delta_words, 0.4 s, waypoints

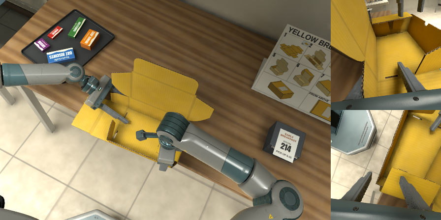R 84 981 312, 1 100 2, 16 -2 99, 77. L -49 1062 510, 80 49 -36, -42 2 -91, 65. Base. Camera 1861, 8 89 45, 100 -9 0

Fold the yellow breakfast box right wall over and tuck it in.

R left 2 down 10 near 3 tipaway 12 cw 2 tipright 4 close 1 L down 6 near 1 tipaway 1 close 1 B500500500
